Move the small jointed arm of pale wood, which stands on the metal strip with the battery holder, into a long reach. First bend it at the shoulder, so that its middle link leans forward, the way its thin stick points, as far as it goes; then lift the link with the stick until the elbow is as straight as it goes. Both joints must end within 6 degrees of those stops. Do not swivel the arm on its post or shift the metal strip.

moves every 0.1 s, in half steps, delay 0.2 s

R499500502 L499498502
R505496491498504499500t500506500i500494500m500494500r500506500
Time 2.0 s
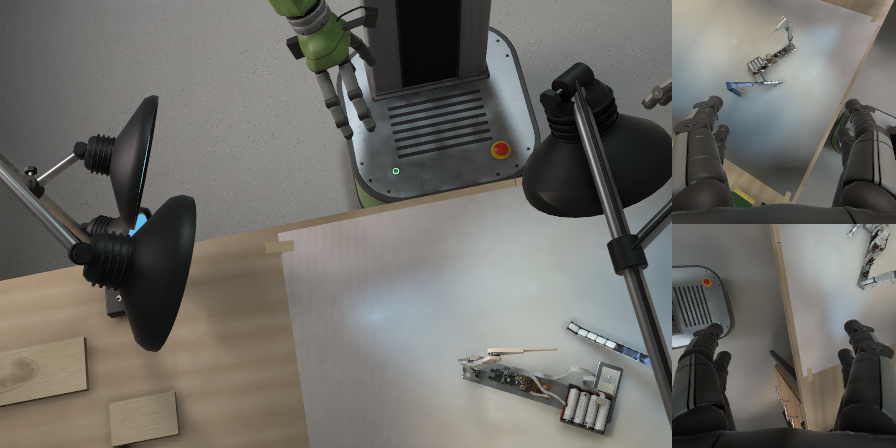C568 R477790417536588469500467406126t518426647i518574647m482574647r482426647e468777499 L590757377458580457441511580126t518574647i518426647m482426647r482574647e585754456

R513492477498510496500t500512500i500489500m500489500r500511500
R524486456497518490500i500489500m500489500r500511500e484504475
R535480436494528488500t500509499i500489499m500489499r500511499
R540478425493532487500t500506500i500489500m500489500r500511500
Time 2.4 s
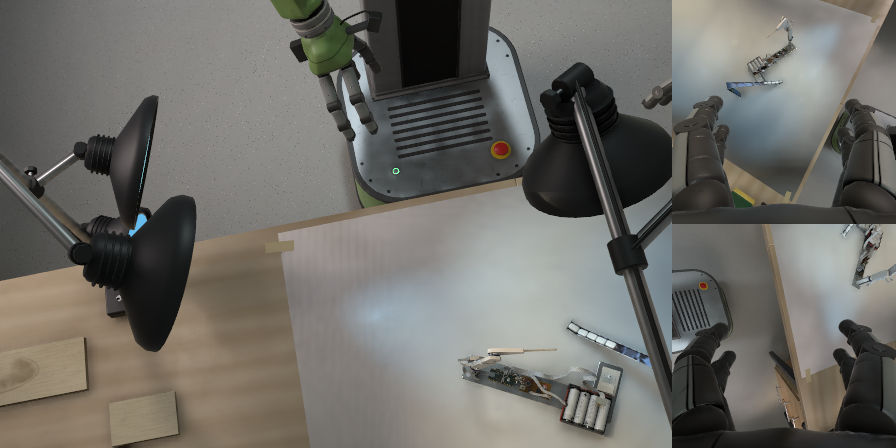C568 R479789413536587467495467406115t518435647i518565647m482565647r482435647e467778497 L590757377458580457441511580126t518574647i518426647m482426647r482574647e585754456

R542478423491534485500t500505500i500489500m500489500r500511500
R543478425492534484500t500506500i500488500m500488500r500512500
R545480426491532485500t500507500i500489500m500489500r500511500
R545482429489532484500t500508500i500489500m500489500r500511500
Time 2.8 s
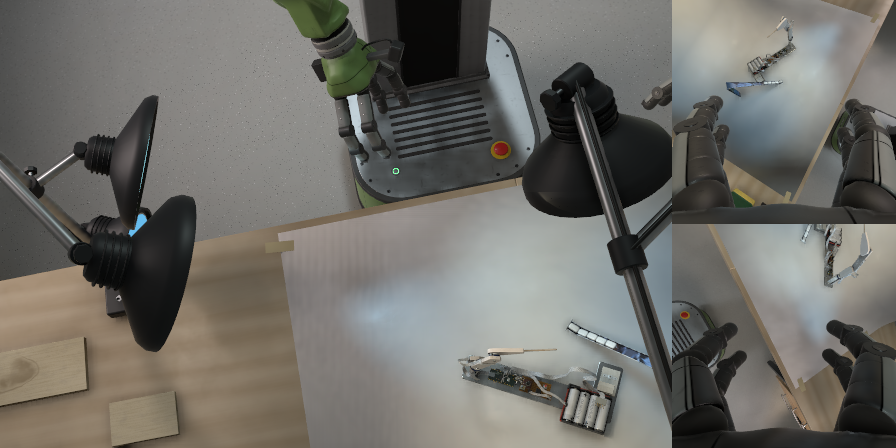C568 R487785397535583456471465411094t518443647i518553647m482553647r482447647e464779488 L590757376458580457441511580126t518574647i518426647m482426647r482574647e585754456

R544484430489534484500t500508500i500495500m500495500r500505500
R544486430489534484500t500508500i500495500m500495500r500505500
R545488432488532486500t500509500i500496500m500496500r500504500
R544492433488532486500t500504500i500499500m500499500r500501500
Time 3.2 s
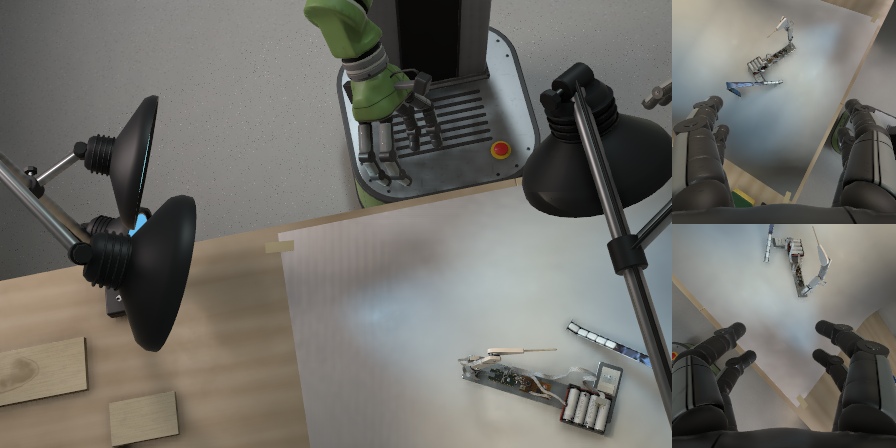C568 R497782382531576444448464422074t518452647i518542647m482542647r482458647e464780478 L590757377458580457440511580126t518574647i518426647m482426647r482574647e585754456

R543494435488532486500t500508500i500484498m500484498r500516498
R543496435487532485500t500502500i500498500m500498500r500502500
R543498437487532485500t500507499i500492499m500492499r500508499
R543502437485532483500t500501500i500506501m500506501r500494501
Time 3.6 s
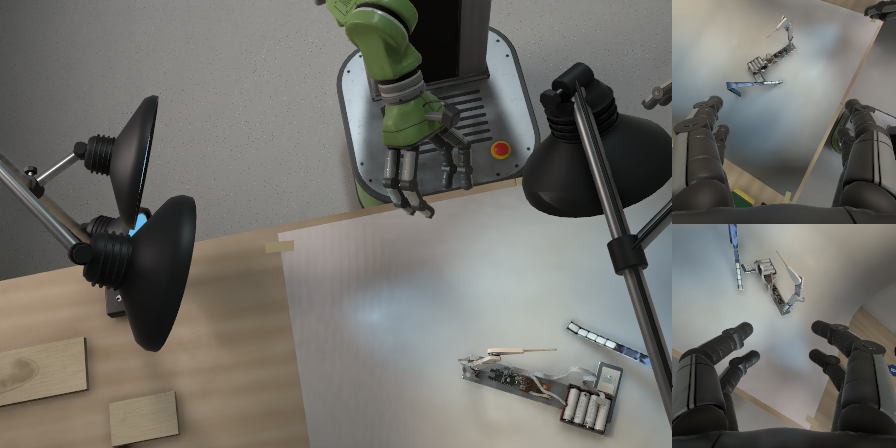C568 R506780368525569432429466439057t518461647i518534646m482534646r482466646e467781470 L590757377458580457440511580126t518574647i518426647m482426647r482574647e585754456

R542504439484532485500
R542508439484530485500
R541508441484530485500t500499500i500502500m500502500r500498500
R541512441481530485500
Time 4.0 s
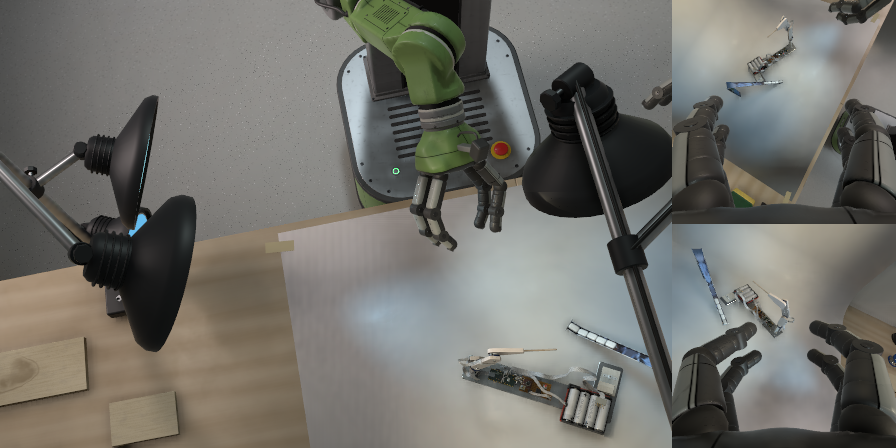C568 R515780354515560422414469460058t518463647i518537647m482537647r482464647e472781463 L590757377458580457440511580126t518574647i518426647m482426647r482574647e585754456

R538514441481528485500
R536516444481526485500
R529514449481522485500
R524512463484516488500
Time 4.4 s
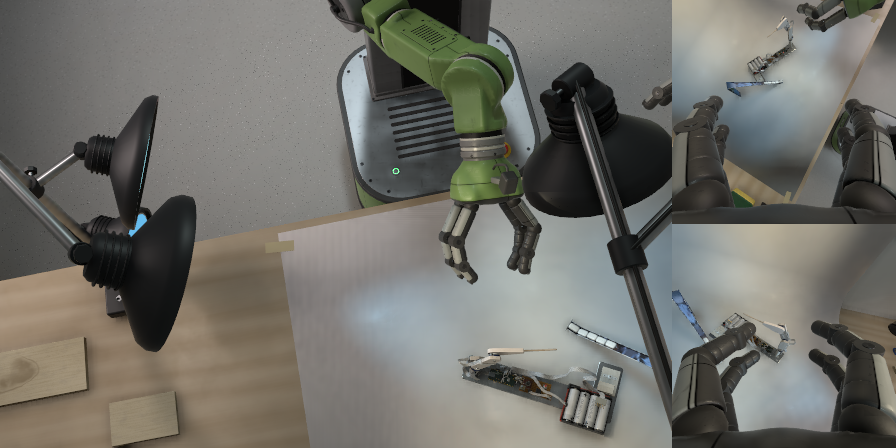C568 R524783341504550413405475482059t518462647i518537647m482537647r482463647e479779456 L590757377458580457440511580126t518574647i518426647m482426647r482574647e585754456

R515508474489512491500 L498498503
R508504486
hold
hold
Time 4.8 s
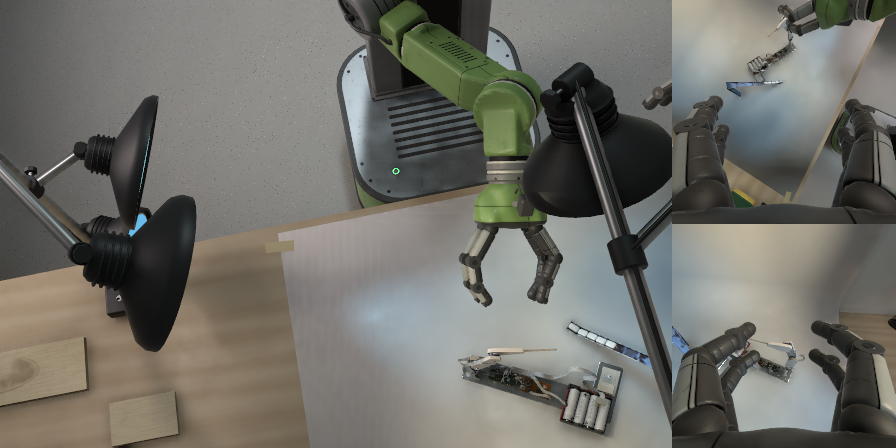C568 R529785333497542409402482495059t518462647i518537647m482537647r482462647e485777451 L590758377458580457440511580126t518574647i518426647m482426647r482574647e585754456

R496498502
hold
hold
R494498501
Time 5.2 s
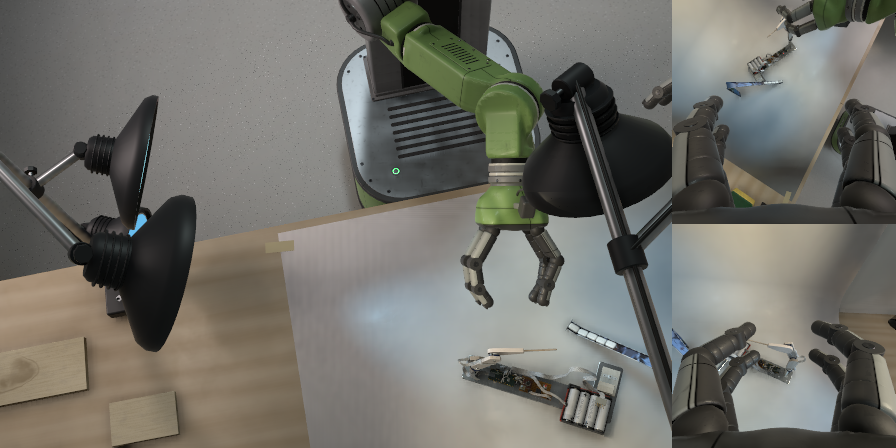C568 R529785333497541409402482495059t518462647i518537647m482537647r482462647e485777450 L590757377458580457440511580126t518574647i518426647m482426647r482574647e585754456

R493498502
hold
hold
hold
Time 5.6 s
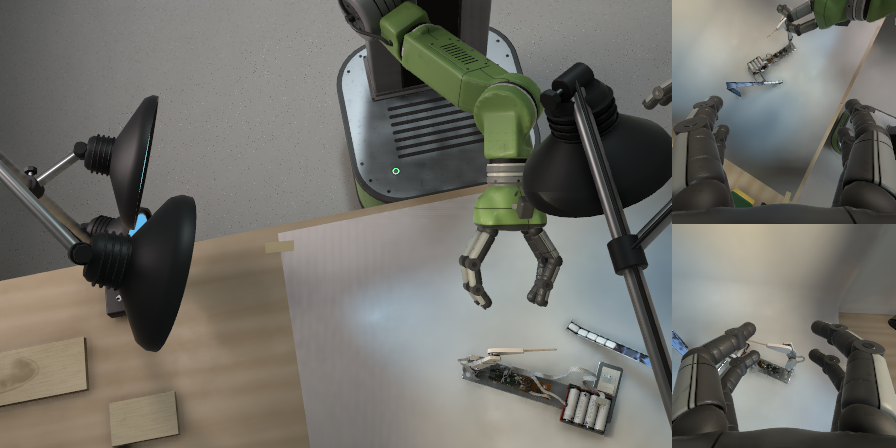C568 R528785333497541409402482495059t518462647i518537647m482537647r482462647e485777451 L590758377458580457440511580126t518574647i518426647m482426647r482574647e585754456

R499502502e502510497 L498502503e501506498
R499514502e502522497 L499516502e501518498
R499532502e502538497 L499534502e501536498
R497546500e501546498 L499546502e501548498
R497556500e500552500 L499554502e500556500
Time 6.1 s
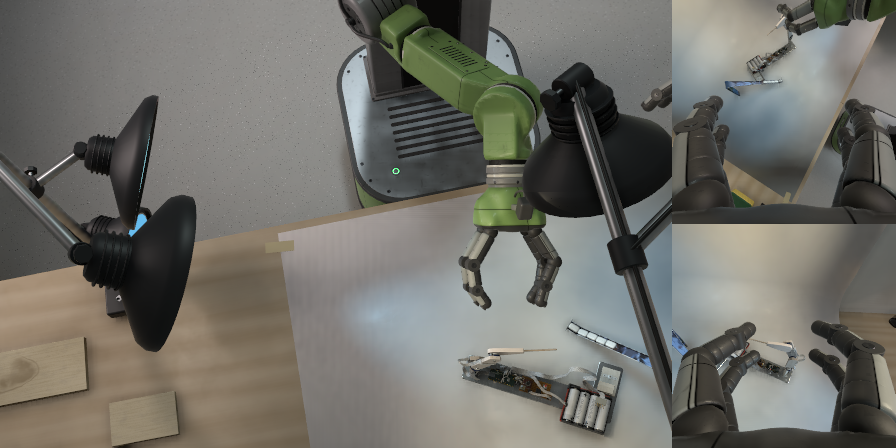C568 R528787333497541409402482495059t518462647i518537647m482537647r482462647e485779450 L590760377458580457440511580126t518574647i518426647m482426647r482574647e585756456

R499556502e500550500 L497554500e500554500
R498550503e500548500 L496548502e500550497
R498536503e502544497 L498536503e501542496
R498518503e502528497 L498518503
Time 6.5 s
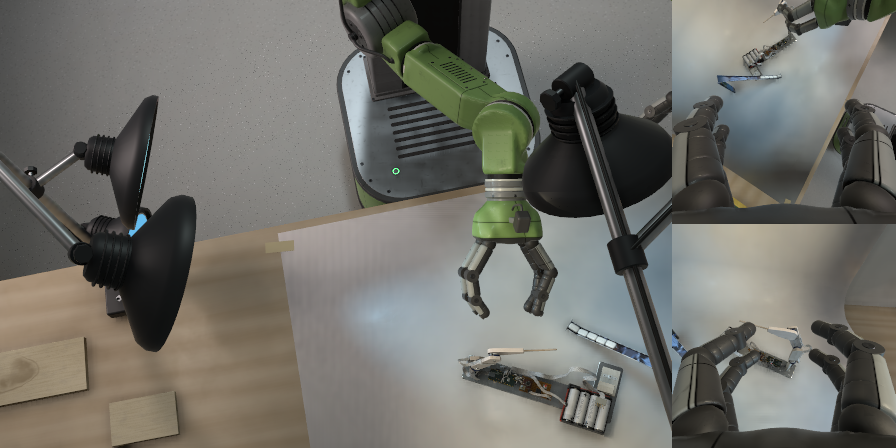C568 R528799333497541409402482495059t518462647i518537647m482537647r482462647e485789450 L590771376458580457440511580126t518574647i518426647m482426647r482574647e585766456

hold
hold
hold
R497500500
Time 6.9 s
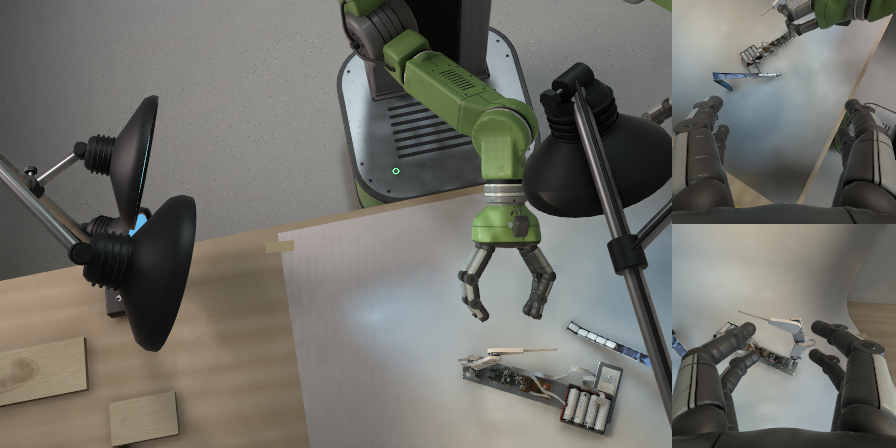C568 R528802333497541409402482495059t518462647i518537647m482537647r482462647e485795450 L590775377458580457440511580126t518574647i518426647m482426647r482574647e585772456

hold
R497500490
R497500478498502499500
R497500465
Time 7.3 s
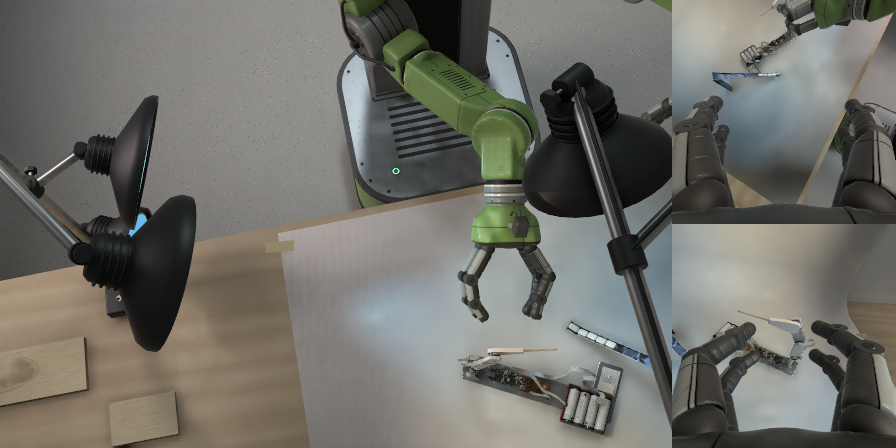C568 R528802333497541409402482495059t518462647i518537647m482537647r482462647e485795450 L590775377458580457440511580126t518574647i518426647m482426647r482574647e585772456

R497502455
R496504454
R496504456
R496504466
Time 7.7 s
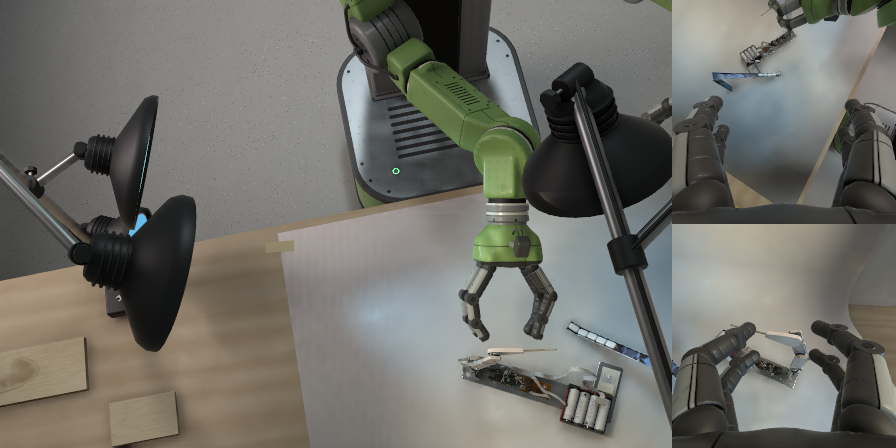C568 R528803325496541409402482496059t518462647i518537647m482537647r482463647e487793446 L590775377458580457440511580126t518574647i518426647m482426647r482574647e585772456

R497502475
R497502488
hold
hold
